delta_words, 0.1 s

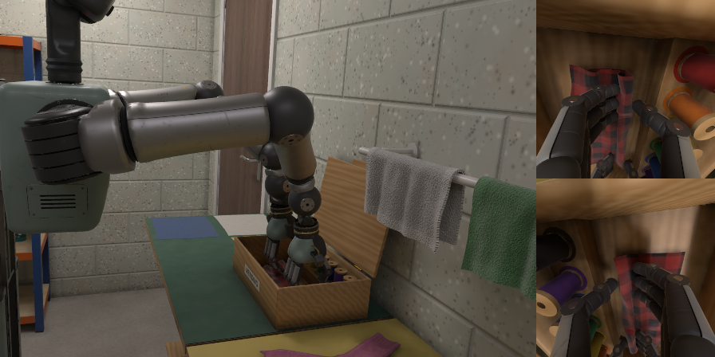R 131 487 1059, 13 99 8, -94 15 -31, 23, tips 0 -21 145, 23 19 147, 0 20 147, -23 19 147. L 81 490 1210, 15 99 1, 93 -15 33, 18, tips 0 19 144, 23 -17 146, 0 -17 146, -23 -17 146. Base. Camera 527, 1 20 98, 100 -6 0

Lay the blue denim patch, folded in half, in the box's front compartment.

R right 3 up 2 tipaway 2 tipright 4t500500500i500501500m500500500r500500500 L right 3 up 3 away 1 tipaway 2 tipright 4 close 3t500499500i500501500m500501500r500501500 B500500500
